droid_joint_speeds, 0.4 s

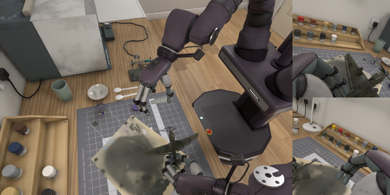R joints -39 49 -10 73 -5 24 20, 703 169 181, -2 34 -94, 95 30 9, 74, tips 15 -7 140, 24 84 141, 6 81 141, -9 32 70, -22 32 63. L joints 58 48 57 80 -2 38 -9, 684 321 97, 1 -78 -63, -100 -2 2, 5, tips 15 -32 141, 21 -52 141, 3 -51 141, -9 -32 70, -22 -32 63. Torso joints 405. Camera 827 453 634, -17 -57 -80, -97 26 2

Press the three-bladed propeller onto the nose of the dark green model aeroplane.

[0.60, 0.14, 0.58, -0.29, -0.22, 0.41, -1.17, 0.55, 0.000, 0.033, 0.000, 0.001, -0.014, -0.001, 0.000, -0.009, 0.000, 0.000, 0.000, 0.000, 0.000, 0.000, 0.000, -1.07, -0.44, -1.16, 0.37, -0.83, -0.56, 0.88, 1.00, 0.000, 0.000, 0.000, 0.000, 0.000, 0.000, 0.000, 0.000, 0.000, 0.000, 0.000, 0.000, 0.000, 0.000, 0.000, 0.000]
